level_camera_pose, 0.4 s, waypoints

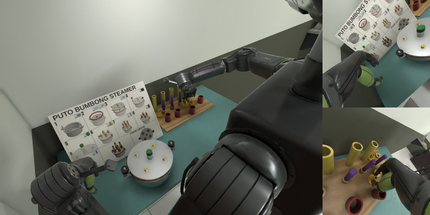R 115 585 794, 0 100 0, 41 0 91, 4, tips 15 34 123, 16 61 124, 7 45 63, -10 42 56, -22 41 51. L -245 498 261, 0 100 0, 35 0 -94, 41, tips 15 -19 124, 23 -75 125, 6 -75 125, -10 -40 66, -22 -39 60. Base. Camera 1470, -4 62 78, 100 6 0
R529646449500600500541500591004t500500500i500500500m500500500r500500500l500500500 L439624315500600500535500406041t500500500i500500500m500500500r500500500l500500500 B500500500

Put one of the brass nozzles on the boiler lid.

R527626445500600500539500592000t501507498i501493498 Li500501500
